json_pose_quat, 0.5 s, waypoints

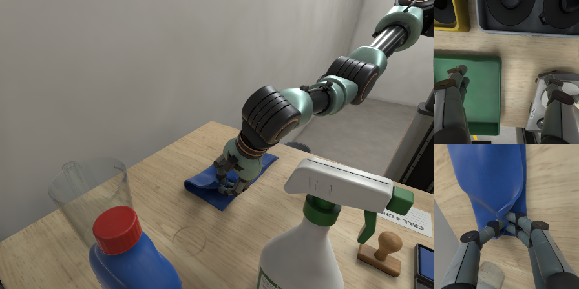R 654 -466 33, -7 -41 -91, 17 89 -42, 0, tips 0 -10 146, 12 4 146, -12 5 147. L 656 237 89, 0 0 -100, 0 -100 0, 126, tips 0 75 145, 12 -74 147, -12 -74 147. Camera 981 -242 395, -67 -51 -53, -60 80 -1
{"right": {"position": [0.654, -0.466, 0.033], "rotation": [0.016, -0.092, -0.973, 0.213], "gripper": 0.000, "thumb": [0.000, -0.010, 0.146], "index": [0.012, 0.004, 0.146], "middle": [-0.012, 0.005, 0.147]}, "left": {"position": [0.656, 0.237, 0.089], "rotation": [0.001, -1.000, 0.000, 0.001], "gripper": 0.126, "thumb": [0.000, 0.075, 0.145], "index": [0.012, -0.074, 0.147], "middle": [-0.012, -0.074, 0.147]}}

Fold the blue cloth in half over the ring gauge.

{"right": {"position": [0.653, -0.473, 0.035], "gripper": 0.001, "thumb": [0.000, -0.003, 0.141], "index": [0.012, 0.004, 0.143], "middle": [-0.012, 0.003, 0.144]}, "left": {"position": [0.657, 0.237, 0.090], "rotation": [0.000, -1.000, 0.000, 0.001]}}
